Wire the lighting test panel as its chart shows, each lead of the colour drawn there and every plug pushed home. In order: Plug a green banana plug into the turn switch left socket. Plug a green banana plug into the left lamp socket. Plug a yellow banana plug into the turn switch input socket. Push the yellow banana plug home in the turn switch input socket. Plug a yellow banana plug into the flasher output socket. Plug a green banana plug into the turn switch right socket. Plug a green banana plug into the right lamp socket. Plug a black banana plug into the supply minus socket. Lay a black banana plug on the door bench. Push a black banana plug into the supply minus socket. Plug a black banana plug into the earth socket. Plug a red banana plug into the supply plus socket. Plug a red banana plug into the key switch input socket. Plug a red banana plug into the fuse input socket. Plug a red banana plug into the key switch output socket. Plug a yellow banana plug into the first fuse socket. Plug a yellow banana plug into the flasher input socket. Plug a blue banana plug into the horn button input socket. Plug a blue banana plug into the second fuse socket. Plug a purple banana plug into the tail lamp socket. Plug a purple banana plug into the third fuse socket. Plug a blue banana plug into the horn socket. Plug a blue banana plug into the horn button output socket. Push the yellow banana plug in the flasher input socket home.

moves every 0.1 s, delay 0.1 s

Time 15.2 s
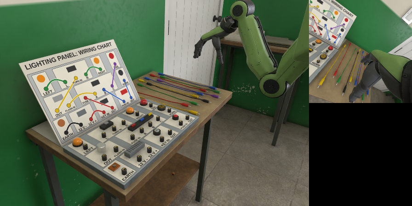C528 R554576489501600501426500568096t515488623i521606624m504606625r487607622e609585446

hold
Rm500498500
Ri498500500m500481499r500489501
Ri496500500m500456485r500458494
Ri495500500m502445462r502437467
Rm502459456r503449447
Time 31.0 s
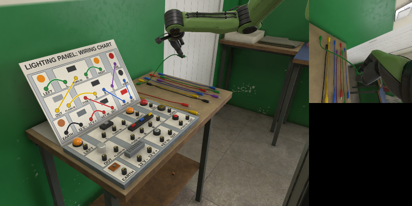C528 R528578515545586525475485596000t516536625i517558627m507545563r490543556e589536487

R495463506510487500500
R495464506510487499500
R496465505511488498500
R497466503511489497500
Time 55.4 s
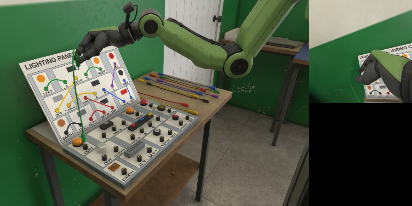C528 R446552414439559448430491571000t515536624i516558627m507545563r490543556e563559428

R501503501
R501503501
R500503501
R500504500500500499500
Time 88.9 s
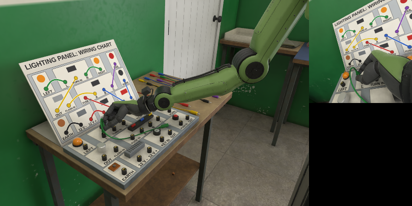C528 R457613420437557448435498576000t516537624i516557626m507545563r490543556e573562424

hold
hold
R501505500
R501506500
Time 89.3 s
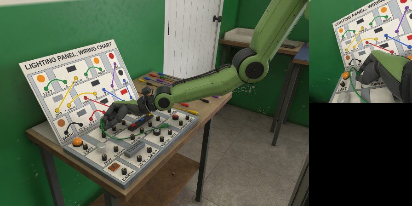C528 R457613420437557448435498576000t516537624i516557626m507545563r490543556e573562424

R501507500
R500508499
R501508499
R501508499
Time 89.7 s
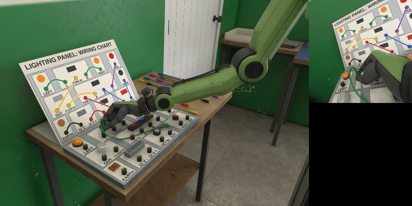C528 R457613420436557448435498576000t517537624i516557626m507545563r490543556e573561424

Rt501529487
hold
hold
hold
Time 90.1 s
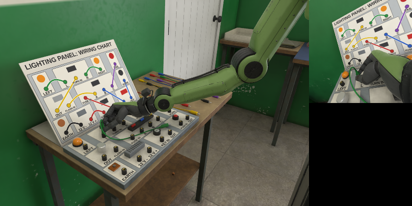C528 R457614420437557448435498576000t517537624i516557626m507545563r490543556e573561424

R501505500
hold
hold
hold
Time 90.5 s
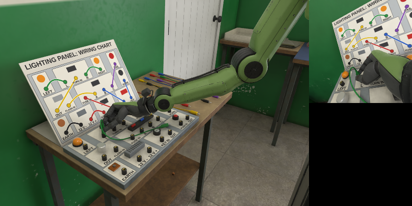C528 R457614420437557448435498576000t517537624i516557626m507545563r490543556e573561424

hold
hold
hold
hold
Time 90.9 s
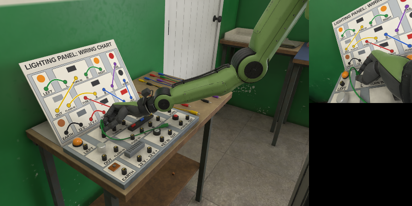C528 R457614420437557448435498576000t517537624i516557626m507545563r490543556e573561424

hold
hold
hold
hold
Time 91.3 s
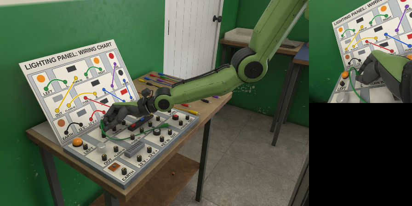C528 R457614420437557448435498576000t517537624i516557626m507545563r490543556e573561424

R501506499t500529487
hold
R501507499
hold
